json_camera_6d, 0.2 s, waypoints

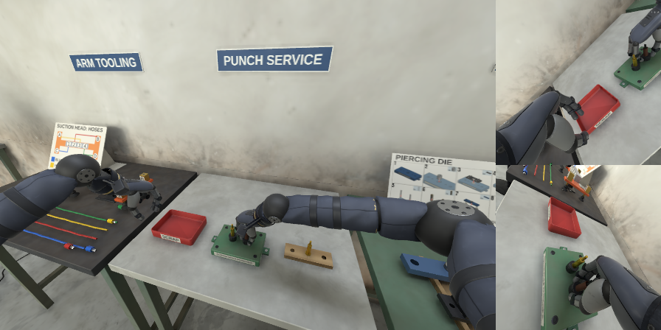R -5 251 613, 0 89 46, -65 -35 68, 19, tips 16 30 124, 21 64 125, 3 63 126, -12 58 122, -27 60 109. L -310 146 562, 0 89 45, -43 41 -80, 30, tips 15 -24 124, 24 -70 126, 6 -69 125, -10 -40 66, -21 -39 60. Base. Camera 549, 0 -89 -46
{"right": {"position": [-0.005, 0.251, 0.613], "rotation": [-0.760, 0.298, -0.578, -0.650, -0.348, 0.676], "gripper": 0.019, "thumb": [0.016, 0.030, 0.124], "index": [0.021, 0.064, 0.125], "middle": [0.003, 0.063, 0.126], "ring": [-0.012, 0.058, 0.122], "little": [-0.027, 0.060, 0.109]}, "left": {"position": [-0.310, 0.146, 0.562], "rotation": [0.902, 0.196, -0.386, -0.433, 0.410, -0.803], "gripper": 0.030, "thumb": [0.015, -0.024, 0.124], "index": [0.024, -0.070, 0.126], "middle": [0.006, -0.069, 0.125], "ring": [-0.010, -0.040, 0.066], "little": [-0.021, -0.039, 0.060]}, "base": [0.000, 0.000, 0.000]}

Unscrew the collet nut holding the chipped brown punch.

{"right": {"position": [-0.006, 0.251, 0.613], "rotation": [-0.763, 0.296, -0.575, -0.647, -0.348, 0.679], "gripper": 0.004, "thumb": [0.016, 0.038, 0.121], "index": [0.021, 0.059, 0.124], "middle": [0.004, 0.060, 0.124], "ring": [-0.012, 0.058, 0.122], "little": [-0.027, 0.061, 0.109]}, "left": {"position": [-0.310, 0.146, 0.562], "rotation": [0.901, 0.196, -0.386, -0.433, 0.410, -0.803], "gripper": 0.030, "thumb": [0.015, -0.024, 0.124], "index": [0.024, -0.070, 0.125], "middle": [0.006, -0.070, 0.125], "ring": [-0.011, -0.040, 0.066], "little": [-0.020, -0.039, 0.060]}, "base": [0.000, 0.000, 0.000]}
